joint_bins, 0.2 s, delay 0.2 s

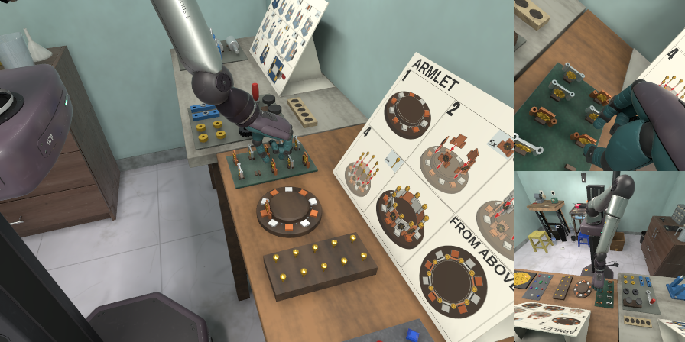R joints -37 62 -22 112 -4 -26 35, 516 116 44, 0 0 -100, 100 0 0, 10, tips 15 29 124, 15 65 126, 7 43 74, -10 40 66, -22 39 59. Torso joints 808. Base. Camera 357 -486 525, 15 75 -64, 97 -24 -7

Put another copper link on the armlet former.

128 130 128 127 129 127 128 27 128 128 128 128 128 128 128 128 128 128 128 128 128 128 128 128 128 128 128
